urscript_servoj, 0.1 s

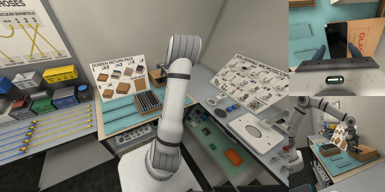R joints 33 30 90 7 51 52, 576 -313 107, 18 0 -98, 98 0 18, 77. Torso joints 380. Base. Head -23 46. Camera -3 119 612, 64 -27 -72, -39 -92 0
servoj([0.5820, 0.5167, 1.5794, 0.1255, 0.8966, 0.9144])
rq_move(77)
set_torso([0.380])
set_base([0.000, 0.000, 0.0000])
set_head([-0.3994, 0.8094])

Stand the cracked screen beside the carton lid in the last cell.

servoj([0.6248, 0.4506, 1.7087, 0.2908, 0.7330, 0.7509])
